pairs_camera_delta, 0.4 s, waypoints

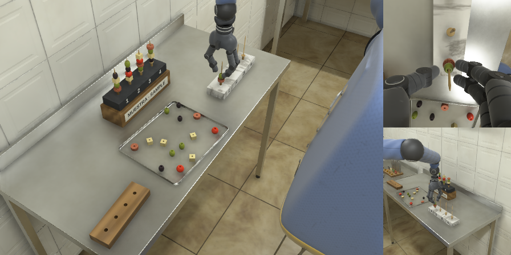R 117 -231 1587, -1 71 71, 85 37 -36, 26, tips 0 -25 177, 15 24 178, -15 23 178. Base. Camera 1070, 0 -71 -71

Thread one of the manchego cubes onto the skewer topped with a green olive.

position x=-13 y=-17 z=-63 rotation rx=+0.0 ry=+2.6 rz=+2.4 grip=+1 thumb thumb_x=+0 thumb_y=+0 thumb_z=+0 index index_x=+0 index_y=+0 index_z=+0 middle middle_x=+0 middle_y=+0 middle_z=+0 | base forward=+0 left=+0 turn_left=+0.0
